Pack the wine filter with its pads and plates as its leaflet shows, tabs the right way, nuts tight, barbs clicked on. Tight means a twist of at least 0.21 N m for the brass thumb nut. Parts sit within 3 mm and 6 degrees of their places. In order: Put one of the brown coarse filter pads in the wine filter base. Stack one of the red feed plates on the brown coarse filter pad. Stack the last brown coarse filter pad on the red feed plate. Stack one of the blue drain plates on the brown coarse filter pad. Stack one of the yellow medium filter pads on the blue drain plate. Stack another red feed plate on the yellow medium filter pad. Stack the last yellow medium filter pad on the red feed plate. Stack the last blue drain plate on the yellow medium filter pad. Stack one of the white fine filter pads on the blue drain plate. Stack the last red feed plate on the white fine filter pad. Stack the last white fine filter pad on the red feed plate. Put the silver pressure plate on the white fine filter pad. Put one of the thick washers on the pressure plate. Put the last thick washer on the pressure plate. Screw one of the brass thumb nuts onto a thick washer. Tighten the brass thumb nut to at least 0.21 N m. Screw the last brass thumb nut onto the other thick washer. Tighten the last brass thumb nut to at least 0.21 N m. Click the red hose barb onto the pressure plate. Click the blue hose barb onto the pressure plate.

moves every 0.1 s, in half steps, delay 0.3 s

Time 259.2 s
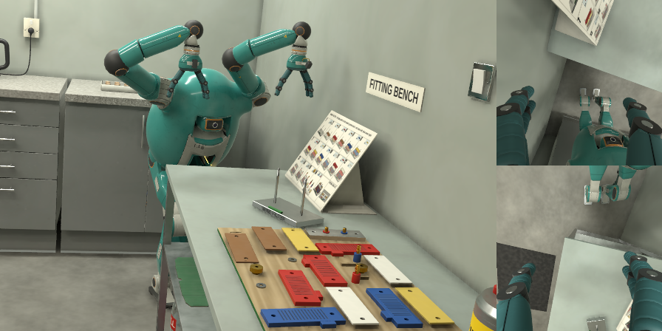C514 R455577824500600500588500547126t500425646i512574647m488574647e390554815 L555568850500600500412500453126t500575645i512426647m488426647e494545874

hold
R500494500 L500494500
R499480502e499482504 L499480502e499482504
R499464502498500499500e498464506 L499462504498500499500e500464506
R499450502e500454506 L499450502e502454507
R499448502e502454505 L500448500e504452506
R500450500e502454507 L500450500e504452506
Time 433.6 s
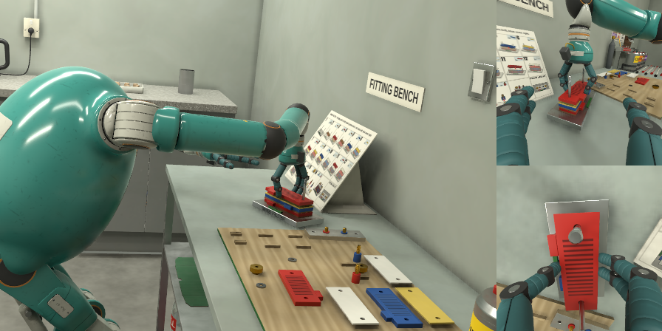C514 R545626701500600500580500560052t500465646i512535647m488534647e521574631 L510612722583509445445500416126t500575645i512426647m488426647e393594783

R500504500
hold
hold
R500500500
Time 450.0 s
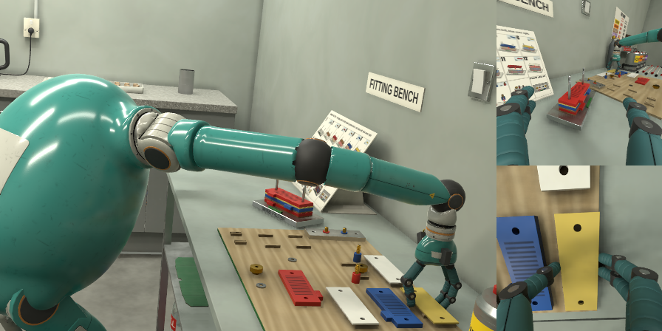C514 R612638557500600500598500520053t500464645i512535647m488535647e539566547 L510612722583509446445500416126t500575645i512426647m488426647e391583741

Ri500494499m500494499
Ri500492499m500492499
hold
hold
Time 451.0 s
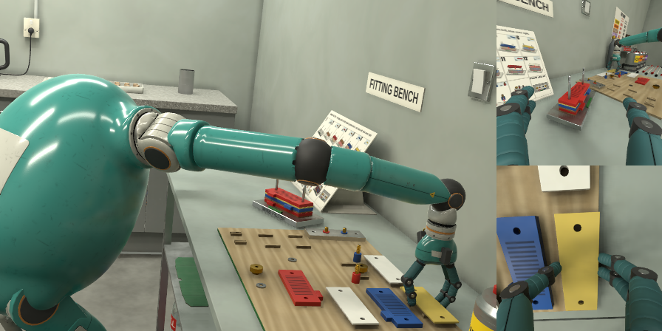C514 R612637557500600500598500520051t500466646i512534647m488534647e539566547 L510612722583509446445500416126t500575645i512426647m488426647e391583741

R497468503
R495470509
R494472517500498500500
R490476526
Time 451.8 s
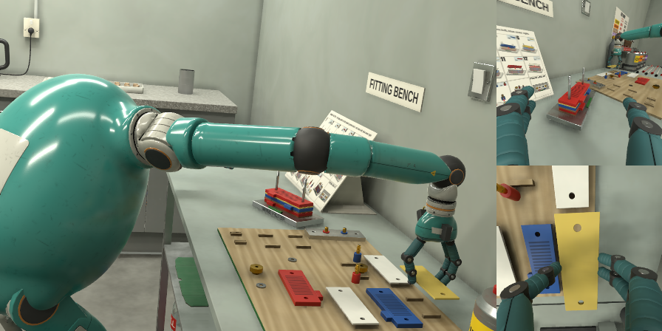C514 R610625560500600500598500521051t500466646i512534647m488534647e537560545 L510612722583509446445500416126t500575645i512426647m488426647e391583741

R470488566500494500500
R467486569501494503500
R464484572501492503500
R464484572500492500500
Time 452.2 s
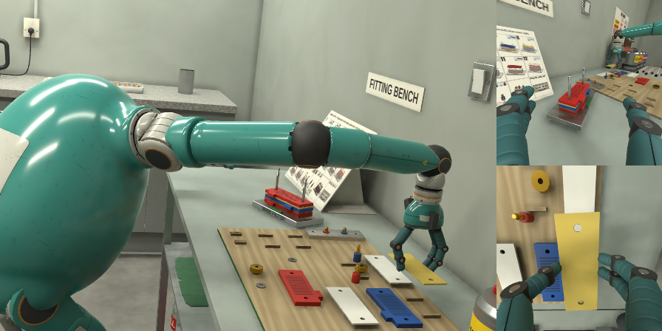C514 R605622571500600500597500526051t500466646i512534647m488534647e536556544 L510612722583509446445500416126t500575645i512426647m488426647e391583741

R465484574500492500500
R466484577502492501500
R464488576502492501500e513504522
R464488576500492500500
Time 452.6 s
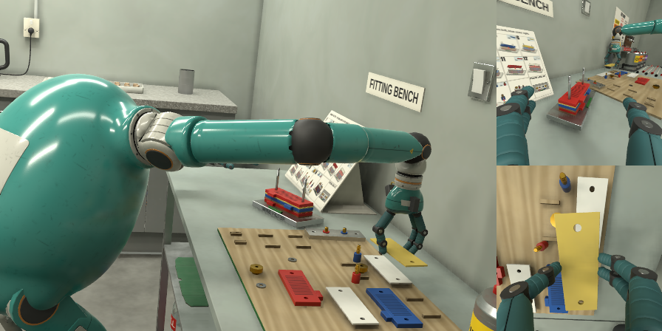C514 R598619586500600499595500531051t500466646i512534647m488534647e536555545 L510612722583509446445500416126t500575645i512426647m488426647e391583741

R466486577500492500500
R468486578500492500500
R468486578500492500500
R469488576500492500500
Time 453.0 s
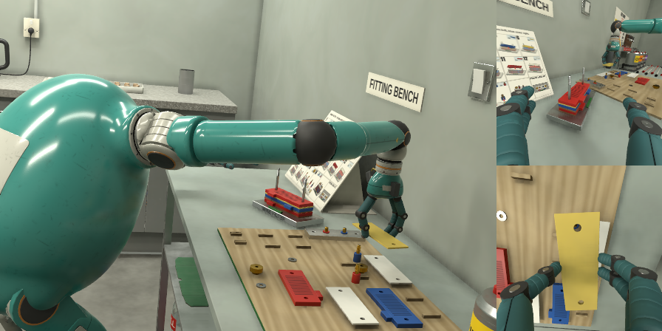C514 R590616603500600500593500536051t500466646i512534647m488534647e538557549 L510612722583509446445500416126t500575645i512426647m488426647e391583741

R466486577499492502500
R463484578501490503500
R463484578502490501500e514506553
R463486578500492500500
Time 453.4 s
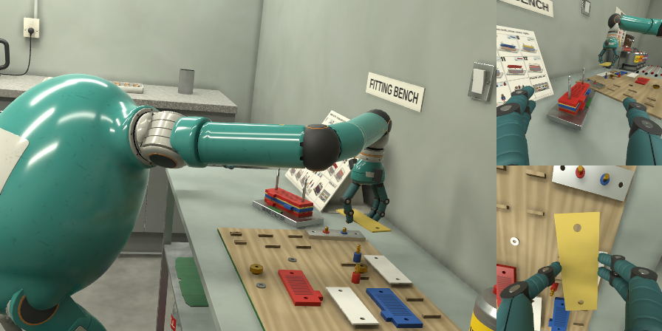C514 R583613619500600500591500542051t500466646i512534647m488534647e542561557 L510612722583509446445500416126t500575645i512426647m488426647e391583741

R463486580500492500500
R463484578500492500500
R464484576500492500500
R466484577500492500500
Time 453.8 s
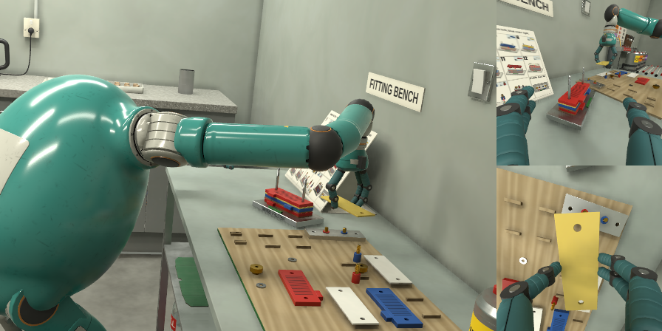C514 R575610636500600500588500548051t500466646i512534647m488534647e545563569 L510612722583509445445500416126t500575645i512426647m488426647e391584742

R469488576501494498500
R469490576501494498500
R466494577
R462496575500496500500
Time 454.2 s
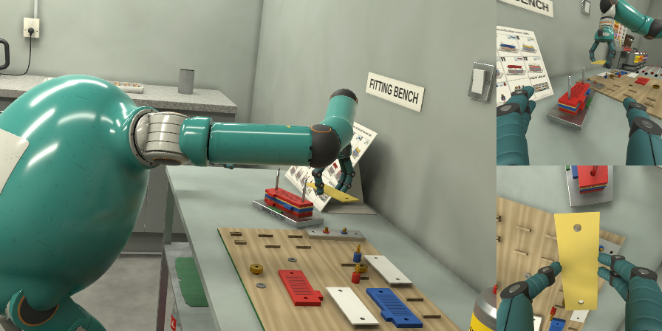C514 R568607651500600500585501553051t500466646i512534647m488534647e546565584 L510612722583509446445500416126t500575645i512426647m488426647e391583742

R462498575500496500500e483494571
R466498577502496501500
R467498575502496501500
R467502569
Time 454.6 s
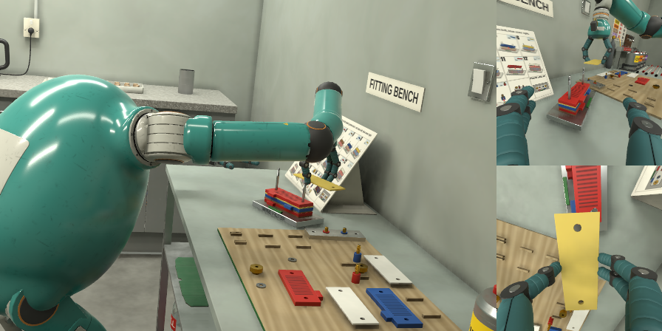C514 R560605669500600500583500556051t500466646i512534647m488534647e544566599 L510612722583509446445500416126t500575645i512426647m488426647e391583742

R469496563501498498500
R474498556501498498500
R479500550500496500500
R482502542
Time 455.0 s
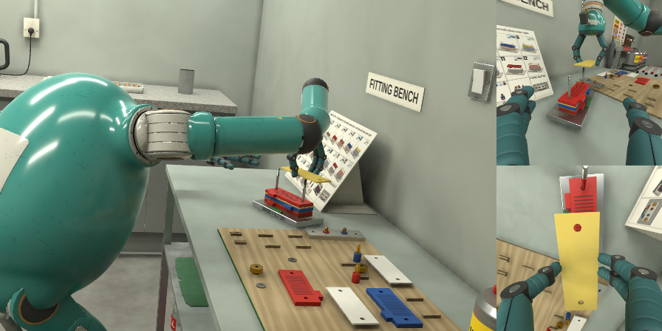C514 R552604685500600500581500558051t500466646i512534647m488534647e539565614 L510612722583509446445500416126t500575645i512426647m488426647e391583741

R484502535
R487506527
R491512518503498499500
R496514509
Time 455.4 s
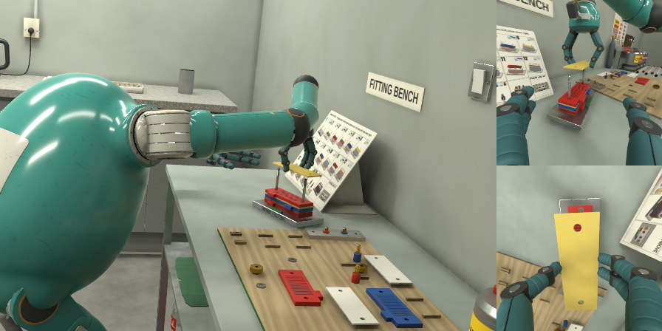C514 R547604696500600499580501560051t500466646i512534647m488534647e533563625 L510612722583509446445500416126t500575645i512426647m488426647e391583741

R499514502500500500500
R500512500
hold
hold
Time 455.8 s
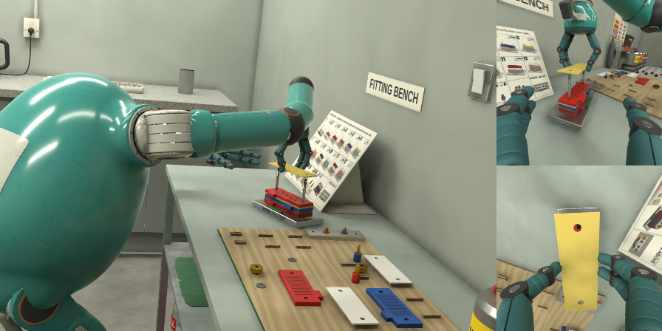C514 R545606700500600500580500561051t500466646i512534647m488534647e531564629 L510612722583509446445500416126t500575645i512426647m488426647e391583741

hold
hold
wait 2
R501500503
R503502503
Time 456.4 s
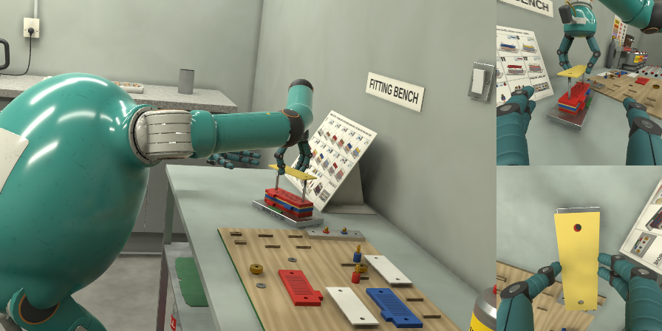C514 R545608700500600500580500560051t500466646i512534647m488534647e531565629 L510612722583509446445500416126t500575645i512426647m488426647e391583741

R501504503
R499504502
R500504500
R500504500
R500506500
